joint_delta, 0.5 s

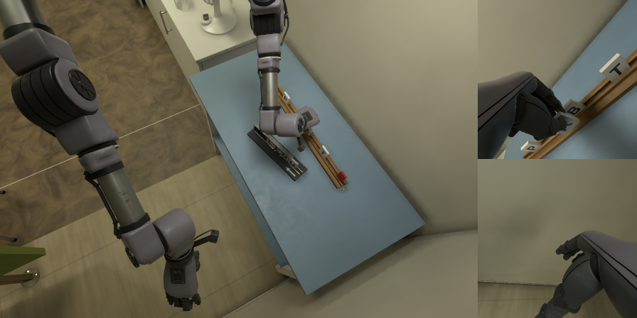R joints 55 -22 4 136 30 -134, 618 76 210, 0 0 -100, 100 0 0, 96, tips 15 -12 123, 26 105 124, 5 106 125, -16 106 122, -40 102 103. L joints -23 11 78 -20 -91 120, 96 448 90, -30 -4 -95, 46 -88 -11, 2, tips 15 -40 124, 21 -57 125, 5 -56 125, -12 -42 56, -28 -39 51. Torso joints 803. Base. Camera 571 204 939, -38 -1 -93, 1 100 -1

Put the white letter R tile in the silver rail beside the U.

R501500498500500500500 L725505308522468509498t504470485i499516493m500515492r500500500l500500501 B500500500
